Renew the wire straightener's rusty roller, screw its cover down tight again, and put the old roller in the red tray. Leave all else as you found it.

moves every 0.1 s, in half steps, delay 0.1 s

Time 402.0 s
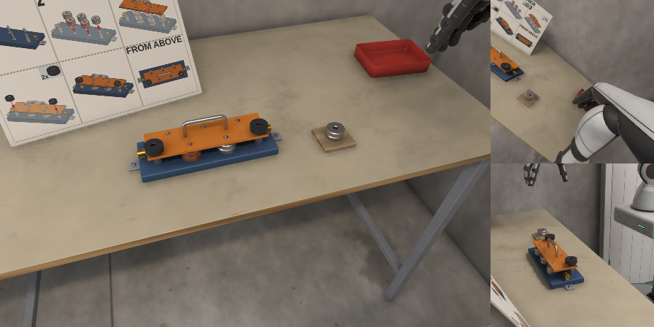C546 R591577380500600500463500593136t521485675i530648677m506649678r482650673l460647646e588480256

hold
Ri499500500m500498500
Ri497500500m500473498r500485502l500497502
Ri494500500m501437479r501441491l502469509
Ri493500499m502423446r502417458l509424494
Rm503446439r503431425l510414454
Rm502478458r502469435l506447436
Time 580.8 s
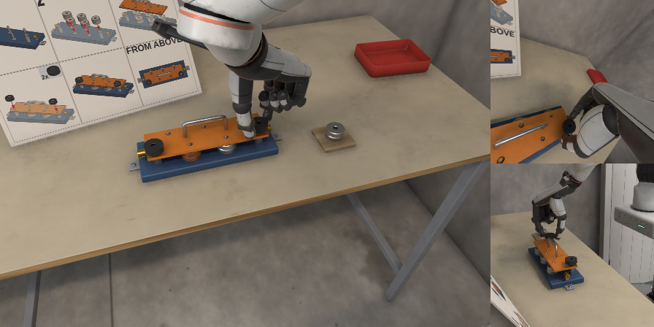C546 R504607382500600500558501582023t521536677i521598678m509562605r486557594l470555585e557491292

R502500500500538498500
R502500500500538500500
R502500500498538500500
R502498500498538500500
R502498500500532500500
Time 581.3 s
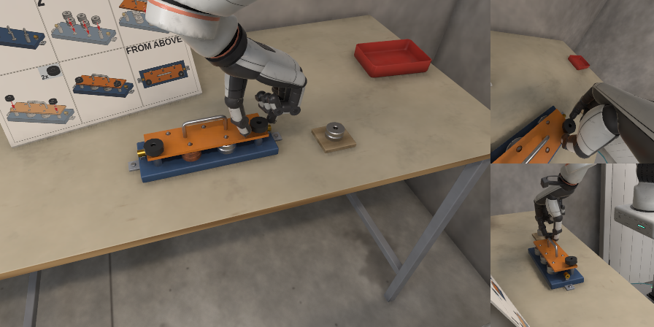C546 R504607382499600499584501555023t521536677i521598678m509562605r486557594l470555585e550497298

R504498499500516498500
hold
hold
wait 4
Rt500504500i500496500
Rt500505500i500495500
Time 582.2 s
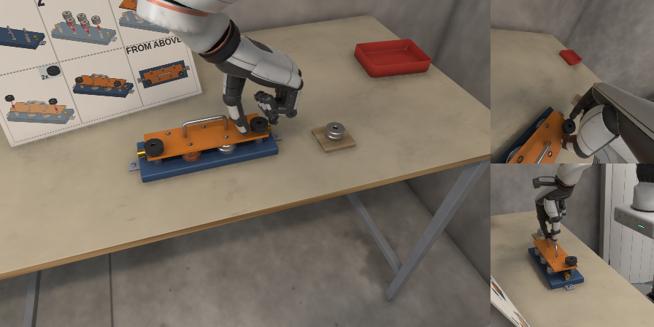C546 R504607382500600499589500546023t521536677i521598678m509562605r486557594l470555585e548499301

Ri500495500
Rt499500500i500495500
Rt500499500i500495500
Rt500503499i500497499
Rt501507498i501494498m500500497r500500497l501501497
Rt501511498i501491497m500500495r500500496l501501496
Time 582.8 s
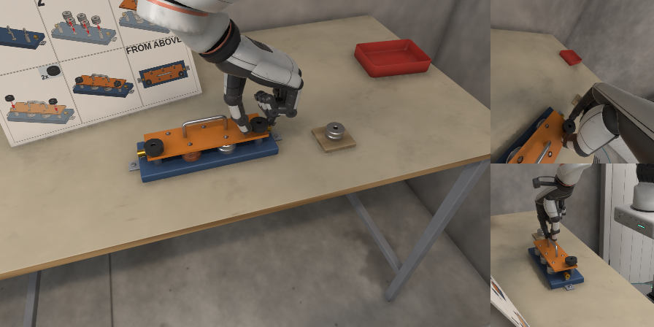C546 R504607382500600499589500546017t521539677i522592679m509562605r486557594l470555585e548500301

Rr500500496
Rm500500495r500500496l501501496
Rm500500496r500500496
Rm500500496r500501496l501501497
Rm500500496r500501496l500501497
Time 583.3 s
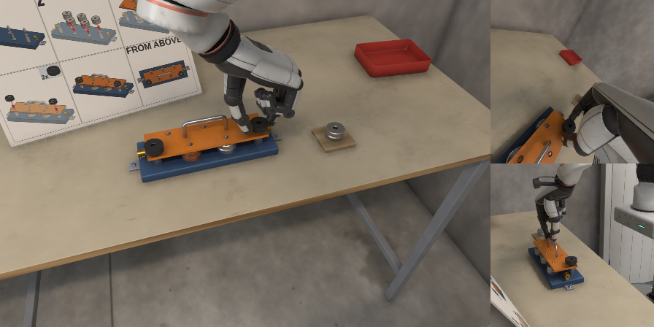C546 R504607382500600499589500546015t522541676i522592678m509562598r486557587l470557579e548499301

Rm500500496r500501496l500501497
Rm500500496r499501496l500501497
Rm500500496r499501496l500501497
hold
Rm500501497r500502498l500501498
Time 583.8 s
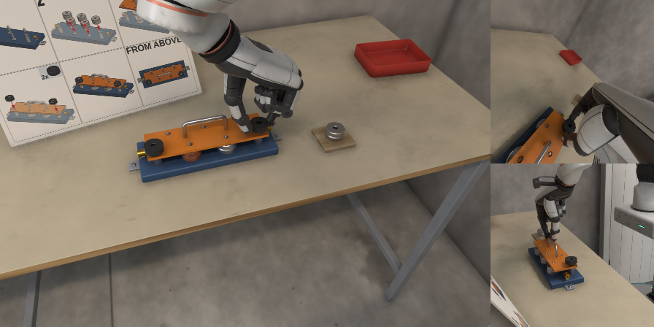C546 R504607382500600499589500546015t522541677i521592678m509562592r486559582l470559574e548499301

hold
hold
R504498499500494502500
R504498499500480502500
R502498500500466500500
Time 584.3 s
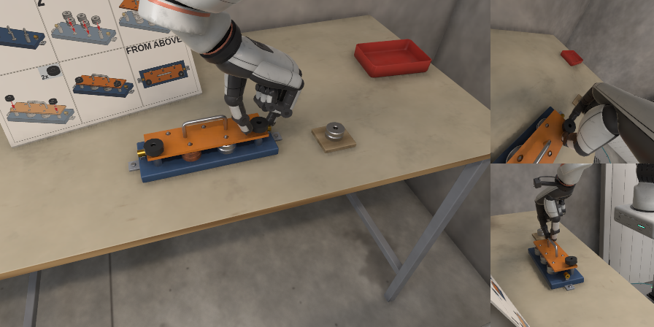C546 R504607382500600499587501549016t522541677i521592678m510563589r486560579l469560572e548499300

R502498500500460500500
R501498498500460500500
R503498497500462500500
R502498500502464501500
R504498499502462501500
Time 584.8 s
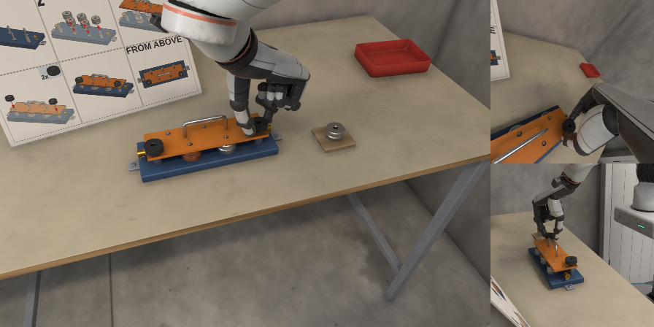C546 R504607382501600498567501574016t522541677i521592678m510563589r486560579l469560572e554493295

R503496497500462502500
R502496500500464500500
R502498500500464500500
R502498500500464502500
R504496499500464502500
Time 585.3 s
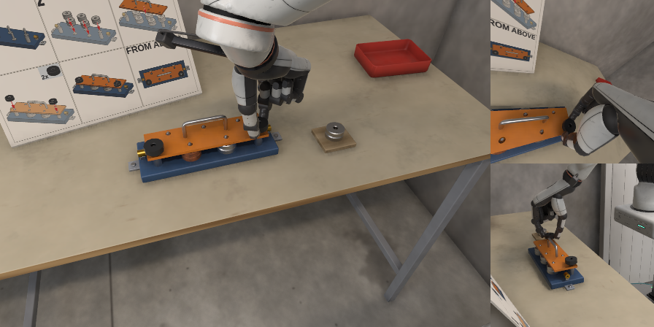C546 R504607381501600499534501594016t522541677i521592678m510563589r486560579l469560572e561489290

R504496499500464502500
R502496500500466502500
R502496500500474502500
hold
hold
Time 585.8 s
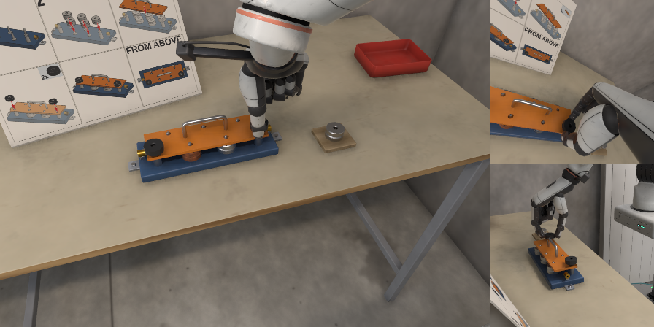C546 R504607381501600499505501600016t522541677i521592678m510563589r486560579l469560572e567486287

R502498500500500500500
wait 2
R501496498t499509498m500501500r499501500
R501494498
hold
R502498500
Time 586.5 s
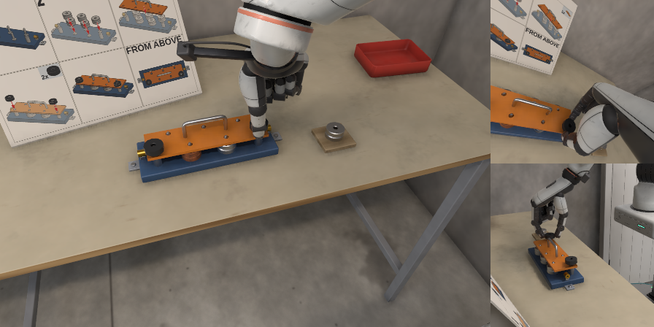C546 R504607381501600499505501600016t522541677i521593678m510564589r485561580l469560572e567486287

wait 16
Rt500505499i501494499
Rt500501500i500499500
Rt500499500i500501500
Rt500499500i500501500
Rt500498500i500502500
Rt500497500i500503500
hold
Rt500498500i500501500m500498505r500499502l500499502
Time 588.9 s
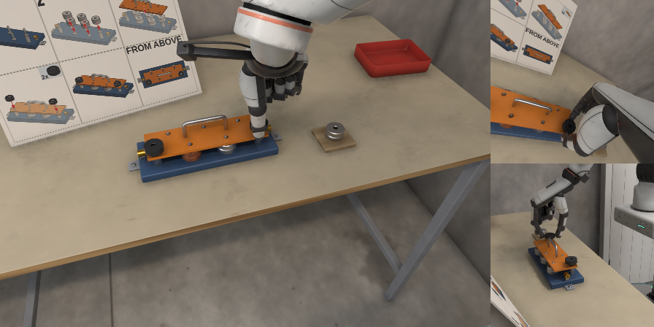C546 R504607381501600499505501600021t521538677i521596678m510564589r485561580l469560572e567486287

Rm500499508r500499505l501497507
Rm499500510r501495507l501498505
Rm499500506r500498509l501498508
Rm499501505r500500505
Rm500500503r500501505l501499505
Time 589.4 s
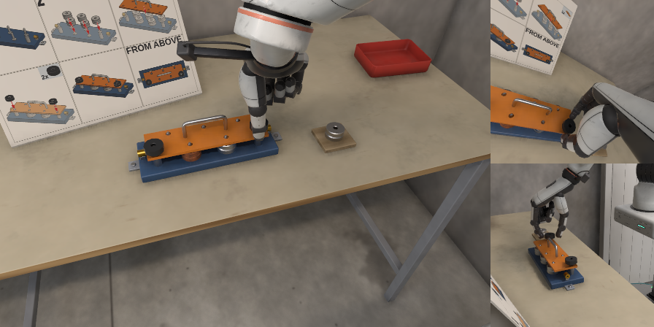C546 R504607381501600499505501600022t521536677i521597678m509563598r486557586l469557578e567486287

Rm500500503r500500503
Rm500500503
R502498500500506500500m500500503r500499502l500500501
R502498500500520500500m500500503
R502500500500532500500r500500501
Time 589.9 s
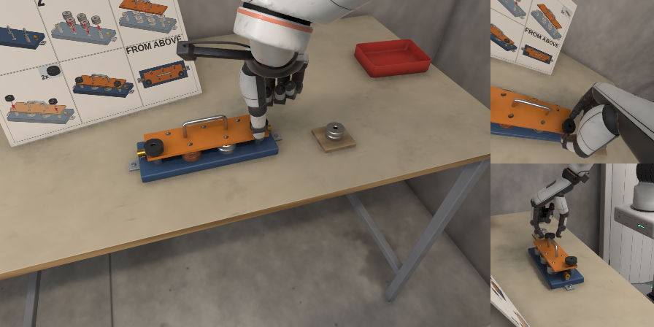C546 R504607381501600499507501600022t521536677i521597678m509563603r486557593l470556584e567486287

R501500498500536500500m500499502
R501498498500536500500
R502498500500536500500m500500501
R500498500500536498500
R500500500500536498500
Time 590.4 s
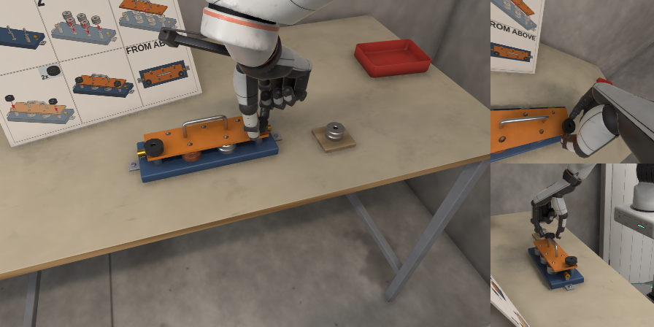C546 R504607381500600499539501592022t521536677i521597678m509561606r486557594l469556584e561489290

R502500500500536500500
R502500500500536500500
R502498500500538498500
R502498500500538498500
R502500500498538500500
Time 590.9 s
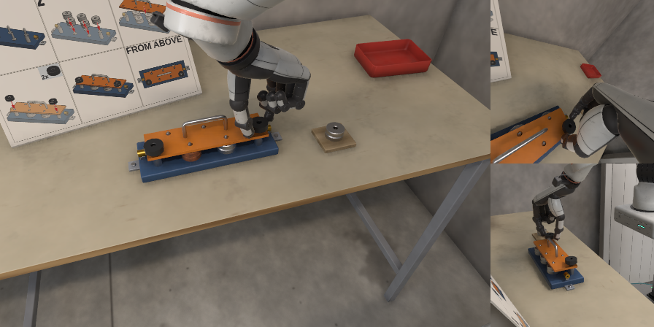C546 R504607382500600499569501573022t521536677i521597678m509562606r486557594l469556585e554493295

R502500500498538500500
R504498499500538498500
R504498499500538498500
R504498499500538500500
R502500500500540500500
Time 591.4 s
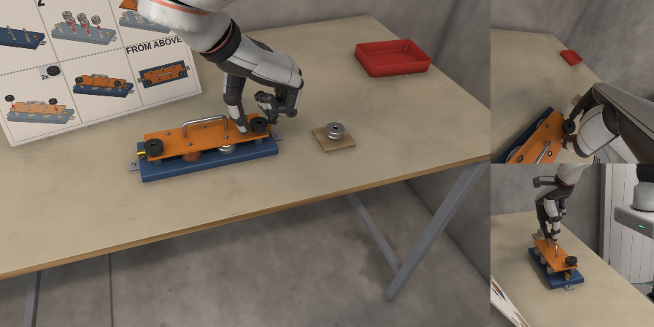C546 R504607382500600499589501546022t521536677i521597678m509562606r486557594l469556585e547500301

R502500500498540500500
R504500499498540500500
R504498501500542500500
R504498499500542500500
R502500500498542500500
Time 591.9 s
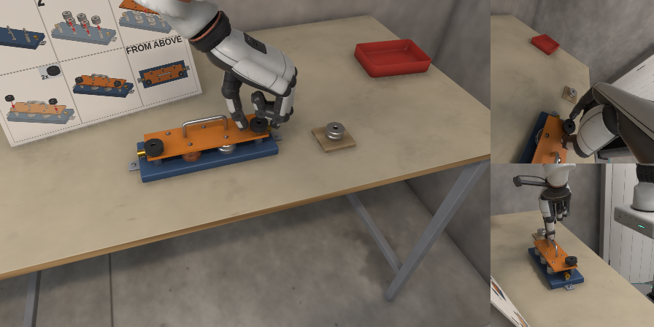C546 R504607382499600500600501505022t521536677i521597678m509562606r486557594l469556585e543508308

R502500500498544500500
R504500501500548500500
R504498499500550502500
R504498499499552502500
R502498500499540502500
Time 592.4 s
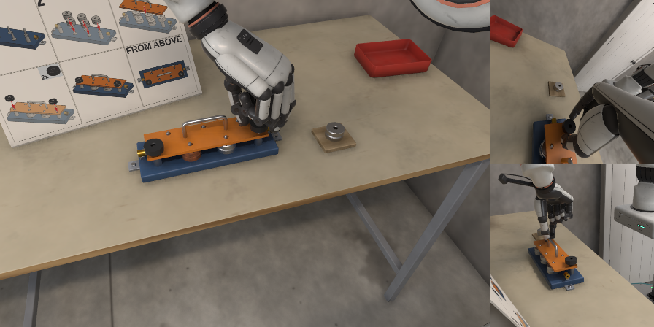C546 R504607382499600500592501462022t521536677i521597678m509562606r486557594l469556585e541516316

R502500501
R504500499500502500500
R504498499500500500500
hold
hold
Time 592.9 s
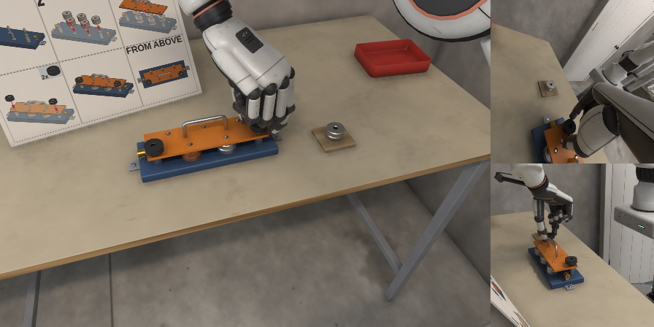C546 R504607383499600500584501446022t521536677i521597678m509562606r486557594l469556585e541519320

hold
Rt500504500i500496500
Rt500506500i500495500
Ri500494500
Rt500500499i500494500
Rt500502499i500498499
Rt500506498i500495498m500500498r500500498l501500499
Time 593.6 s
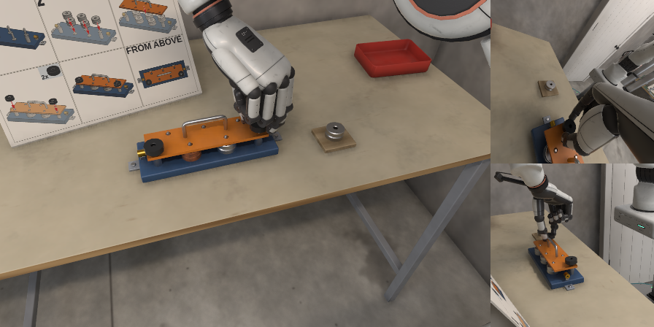C546 R505607383499600500584501446017t521539677i521592679m509562606r486557594l469556585e541519320

Rt501511498i501492497m500499495r500500496l501500496
Rt501512498i502490498m500499495r500500496
Rm500500495r500500496l501501496
Ri501491498m500500495r500500496l501501496
Rm500500496r500500496
Rm500500496r500501496l500501497
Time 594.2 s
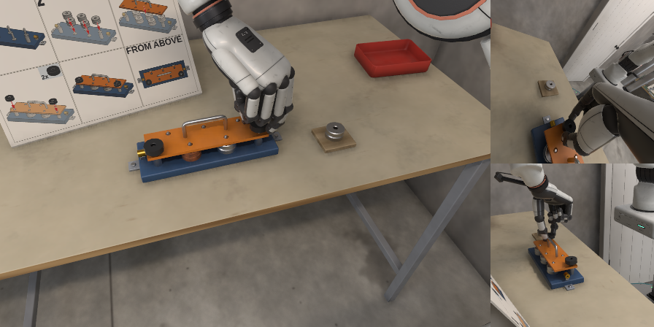C546 R504607383499600500584501446015t522541677i522592678m509562599r486557588l470557579e541519320

Rm500500496r500501496l500501497
hold
Rm500500496r499501496l500501497
hold
Rm500501497r499502498l500501498
